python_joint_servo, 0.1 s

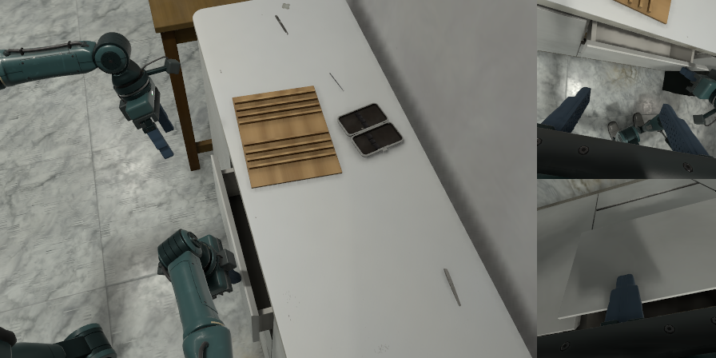R joints 80 4 -111 78 -122 72 -75, 517 8 722, 41 -13 -90, 31 95 1, 0. L joints 76 59 -74 85 103 -74 1, 532 290 879, 16 -44 -89, -39 -85 35, 90. Torso joints 312. Base. Camera 355 -358 1747, 29 44 -85, 84 -54 1
right.servo_j([1.400, 0.066, -1.933, 1.368, -2.135, 1.249, -1.305])
right.gripper.move(0.000)
left.servo_j([1.319, 1.038, -1.288, 1.486, 1.792, -1.295, 0.020])
left.gripper.move(0.090)
torso.move(0.312)
base.move(0.000, 0.000, 0.000)

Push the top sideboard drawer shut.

right.servo_j([1.399, 0.063, -1.949, 1.280, -2.166, 1.208, -1.346])
left.servo_j([1.320, 1.033, -1.289, 1.479, 1.792, -1.297, 0.018])
